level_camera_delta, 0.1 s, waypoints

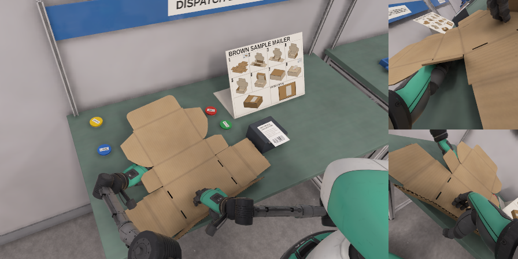R 101 933 463, -6 100 6, -62 -8 78, 70, tips 15 5 124, 21 89 125, 4 89 125, -12 89 122, -27 88 110. L -114 978 589, 18 96 21, -64 28 -72, 29, tips 57 -103 75, 26 -141 101, 5 -153 102, -17 -145 97, -40 -120 88. Base. Camera 1834, 5 74 67, 100 -7 0

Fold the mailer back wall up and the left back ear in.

R502518500496500496504t500500500i502503500m500505503r500500500l499503499 L499492507500498500499t500499498i500497496m500500500r500500500l499498497 B500500500
